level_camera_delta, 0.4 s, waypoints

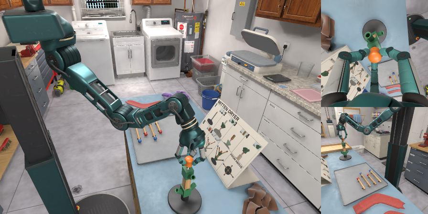R 118 573 546, 0 100 0, -80 0 61, 28, tips 0 -21 152, 20 11 152, -20 11 152. Base. Camera 834, 0 52 85, 100 -1 0

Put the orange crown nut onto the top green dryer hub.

R500503498500500500485t500514494i482489491m518490491 B500500500
